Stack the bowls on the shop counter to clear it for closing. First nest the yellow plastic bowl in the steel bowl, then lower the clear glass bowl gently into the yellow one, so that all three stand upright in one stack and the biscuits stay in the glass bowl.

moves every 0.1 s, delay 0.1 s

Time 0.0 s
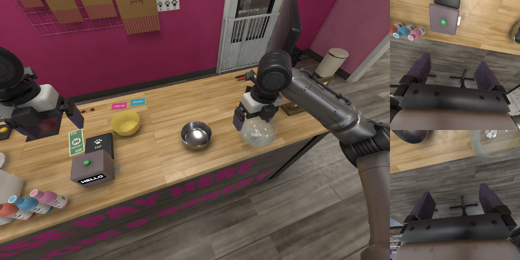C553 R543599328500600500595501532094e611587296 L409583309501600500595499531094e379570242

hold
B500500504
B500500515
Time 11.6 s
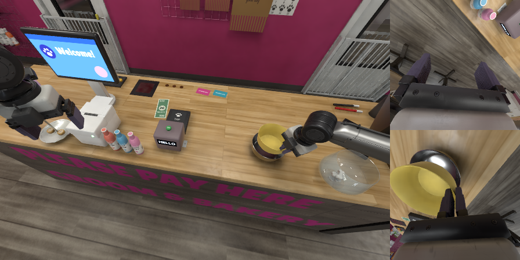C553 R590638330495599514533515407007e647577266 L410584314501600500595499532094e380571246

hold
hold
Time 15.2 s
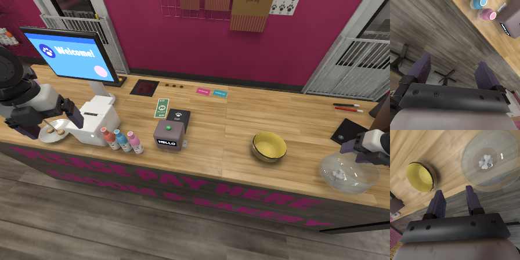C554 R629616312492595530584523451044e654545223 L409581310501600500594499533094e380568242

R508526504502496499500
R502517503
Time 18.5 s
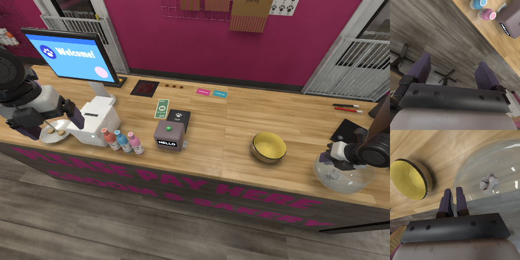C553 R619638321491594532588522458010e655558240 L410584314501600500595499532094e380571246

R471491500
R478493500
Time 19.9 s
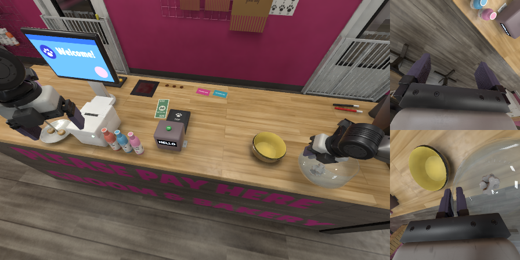C553 R603630326492594532588522458010e654564250 L410584314501600500595499532094e380571246

R467479529
R466480531500500499500
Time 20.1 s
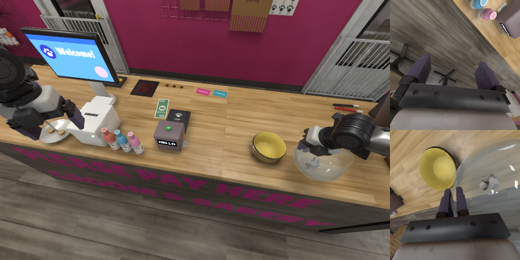C553 R596625331492594532588522458010e651569257 L410584314501600500595499532094e380571246

R466485532
R466489532
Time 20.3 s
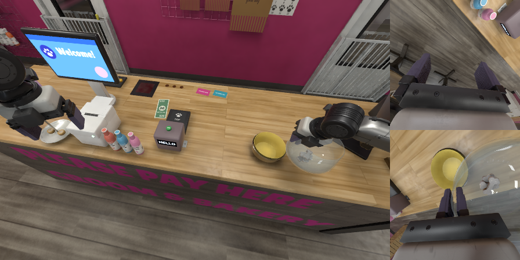C553 R589622338492595532588521458010e648574265 L410584314501600500595499532094e380571246

R465496532
R466501531
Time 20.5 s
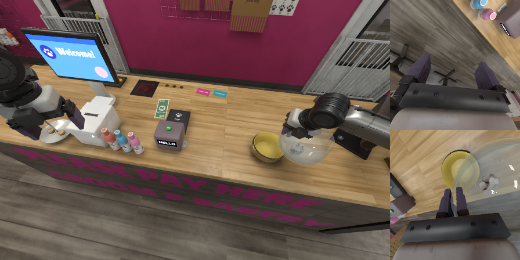C553 R582620344492595532588521458010e643578274 L410584314501600500595499532094e380571246

R470506527
R476508522
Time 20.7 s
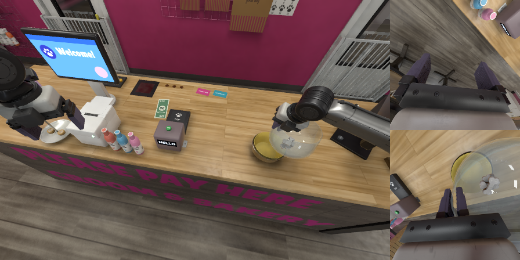C553 R575621351492594532588522458010e637583281 L410584314501600500595499532094e380571246

R484508514
R490507508
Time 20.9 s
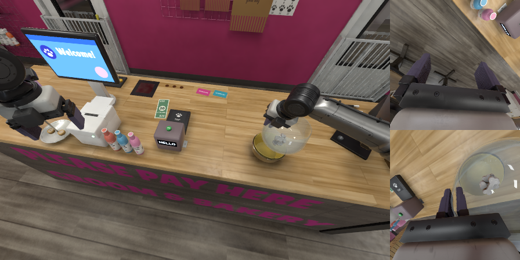C553 R571623355492594532588522458010e634585285 L410584314501600500595499532094e380571246

R496505503
R499503501
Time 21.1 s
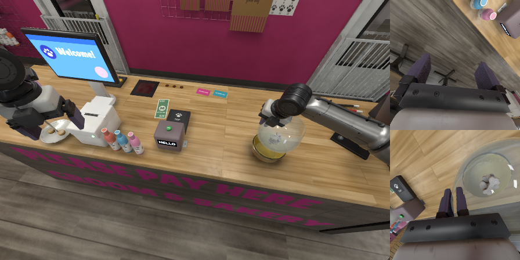C553 R569625356492594532588522458010e633586286 L410584314501600500595499532094e380571246

hold
hold
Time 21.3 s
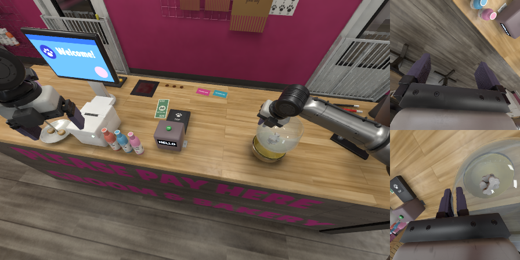C553 R568625356492594532588522458010e632586286 L410584314501600500595499532094e380571246

hold
hold
hold
R501498500
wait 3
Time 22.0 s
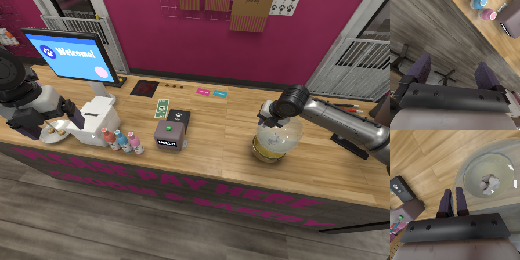C553 R569625356492594532588522458010e633586286 L410584314501600500595499532094e380571246

R501500500
R500502499
R500504499
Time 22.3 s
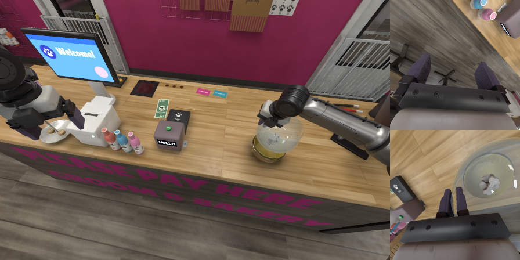C553 R569626356492594532588522458010e633586286 L410584314501600500595499532094e380571246

R500504499
R501504499
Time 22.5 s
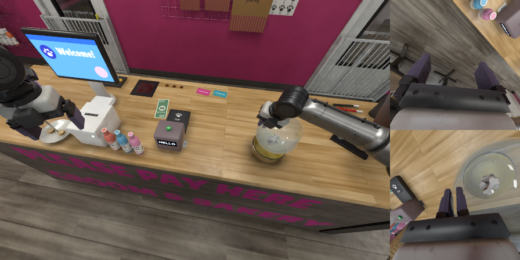C553 R569627356492594532588522458010e633586285 L410584314501600500595499532094e380571246

R501504500
R500505500
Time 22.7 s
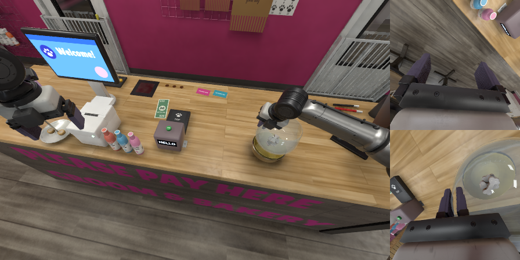C553 R569628355492594532588522458010e633587285 L410584314501600500595499532094e380571246

R500505500
R500504500
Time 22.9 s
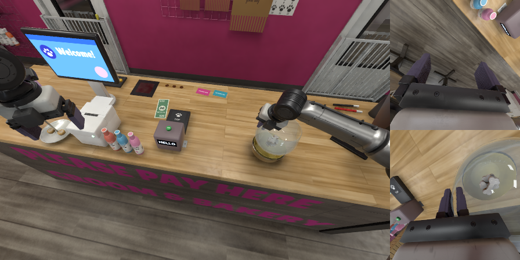C553 R568630356492594532588522458010e633587285 L410584314501600500595499532094e380571246

R501504500
R500504500
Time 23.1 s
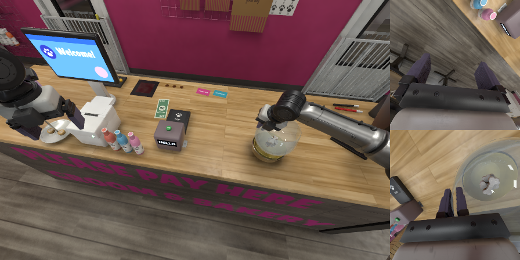C553 R569630356492594532588522458010e633587285 L410584314501600500595499532094e380571246

R500504500
R500504499
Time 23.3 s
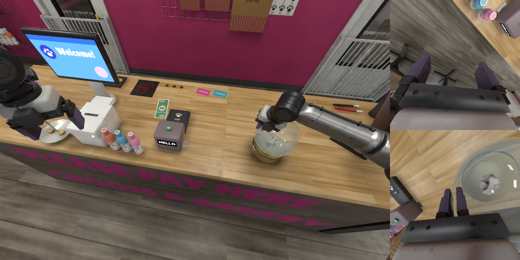C553 R568632356492594532588522458010e633588285 L410584314501600500595499532094e380571246

R501504499
R501504499
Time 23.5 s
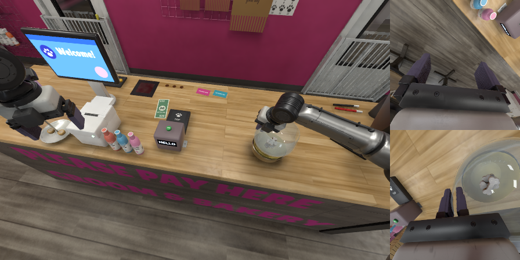C553 R568633355492594532588522458010e633588285 L410584314501600500595499532094e380571246

R501504500
R501504500
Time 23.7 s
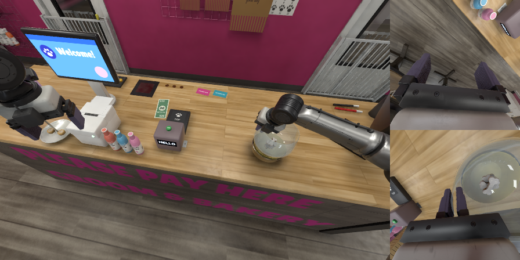C553 R569634355492594532588522458010e633588285 L410584314501600500595499532094e380571246

R501504501
R500503501
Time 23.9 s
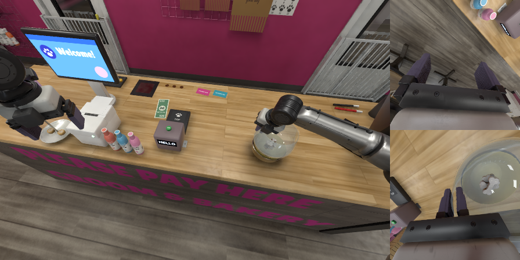C553 R569635355492594532588522458010e632589285 L410584314501600500595499532094e380571246

R501498499
hold
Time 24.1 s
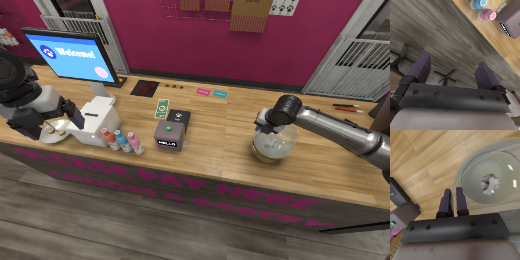C553 R568635355493595532588521458010e632589285 L410584314501600500595499532094e380571246

hold
hold
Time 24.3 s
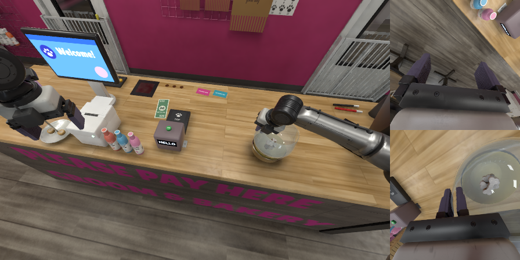C553 R569635355492594532588522458010e633589285 L410584314501600500595499532094e380571246

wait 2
R500499500
R500501501500500500515
R500501501500500500514
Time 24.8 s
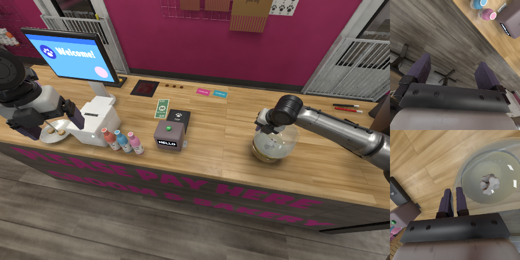C553 R569635355492594532588522458010e633589285 L410584314501600500595499532094e380571246

hold
R500501500
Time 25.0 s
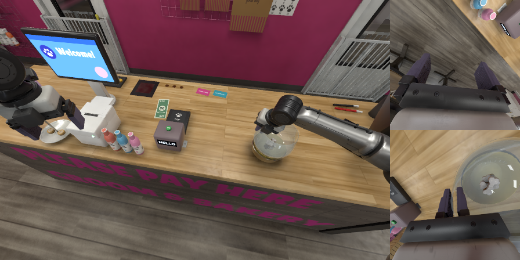C553 R569635355492594532588522458016e633589285 L410584314501600500595499532094e380571246

R500500499
R500494497
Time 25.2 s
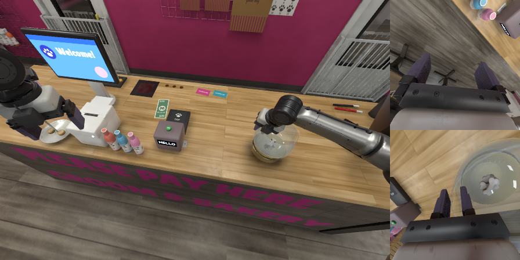C553 R569635355492594532588522458024e632589285 L410584314501600500595499532094e380571246

R501486495
R502476493
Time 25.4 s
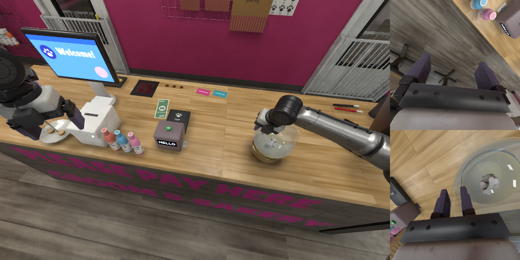C553 R569633355492594532588522458024e633588284 L410584314501600500595499532094e380571246

R501469490500500500503
R497462485499498499500
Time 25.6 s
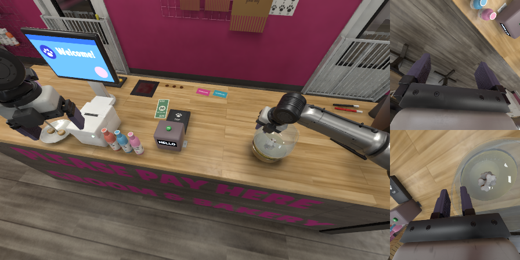C553 R569628353492594532588522458024e634586284 L410584314501600500595499532094e380571246

R491461480499497499520
R479466476498494499500
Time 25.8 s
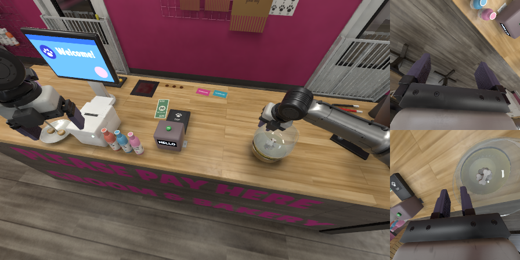C553 R568620350492595531589521460024e635584283 L410584314501600500595499532094e380571246

R466474473497492498536
R456484474496490497500
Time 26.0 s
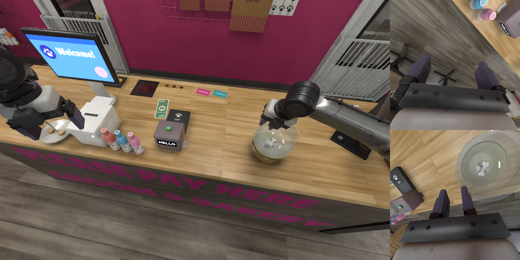C553 R563614344492595530591520463036e633583286 L410584314501600500595499532094e380571246

R452492476496490497536e472505527
R455498479496491498500
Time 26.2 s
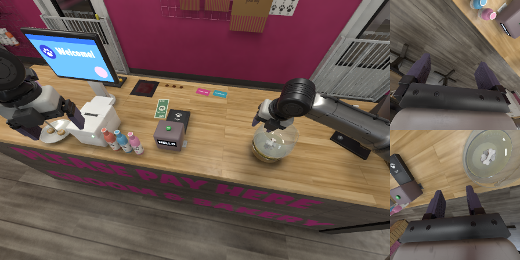C553 R554611339492596527594517469054e627584291 L410584314501600500595499532094e380571246

R462500482497492498535
R472501487498494499500
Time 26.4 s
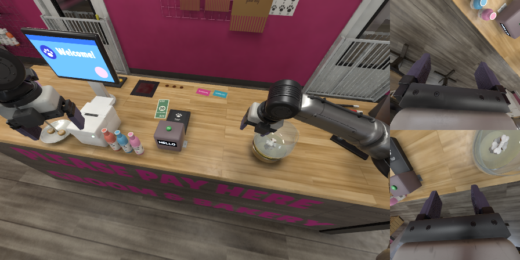C553 R545611335492597524596515475072e622586296 L410584314501600500595499532094e380571246

R482500492498496499500
R492500496
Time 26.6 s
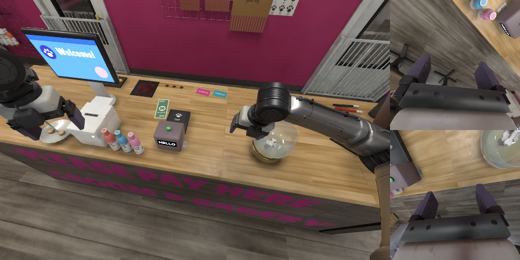C553 R540611333492597523597514478090e619587298 L410584314501600500595499532094e380571246

hold
R500500500
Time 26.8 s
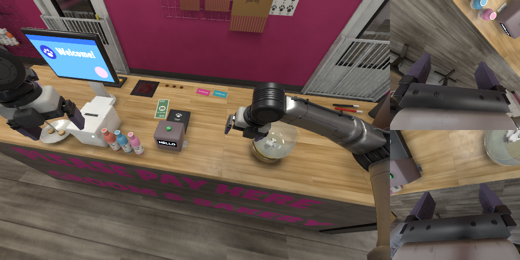C553 R539611332492597522597513479094e618587299 L410584314501600500595499532094e380571246

hold
hold
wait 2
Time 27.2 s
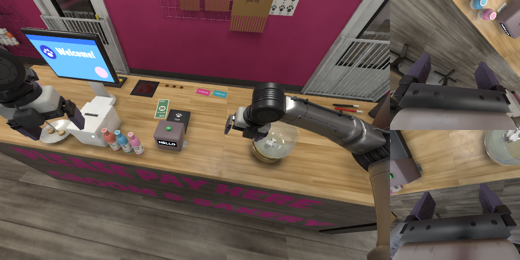C553 R538611332492597522597513479094e618587299 L410584314501600500595499532094e380571246

R499500500
hold
hold
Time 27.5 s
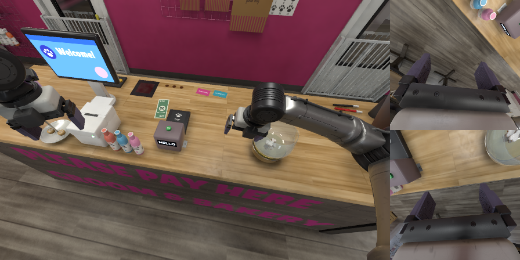C553 R538611332492597522597513479094e618587299 L410584314501600500595499532094e380571246

hold
hold
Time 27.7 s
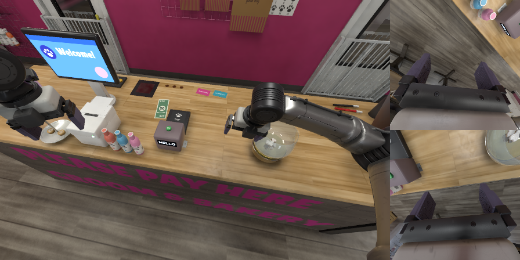C553 R538611332492597522597513479094e618587299 L410584314501600500595499532094e380571246

hold
hold
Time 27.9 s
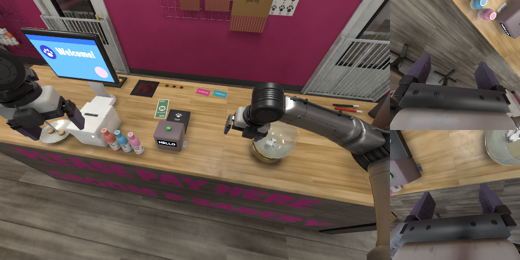C553 R538611332492597522597513479094e618587299 L410584314501600500595499532094e380571246

hold
hold
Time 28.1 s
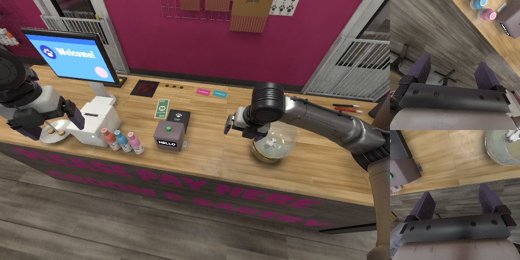C553 R538611332492597522597513479094e618587299 L410584314501600500595499532094e380571246

hold
hold
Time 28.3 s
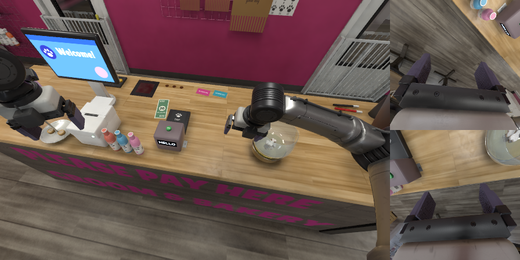C553 R538611332492597522597513479094e618587299 L410584314501600500595499532094e380571246

done
